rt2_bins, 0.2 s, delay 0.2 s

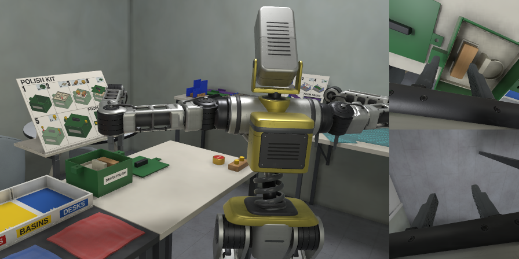R 271 -287 163, 0 0 -100, 42 91 0, 60. L 254 548 144, 0 0 -100, -89 46 0, 50. Base. Camera -1132 302 610, 96 -4 -27, -3 -100 4

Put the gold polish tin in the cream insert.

0 128 128 128 128 128 128 117 140 107 128 127 128 148 128 128 128 128
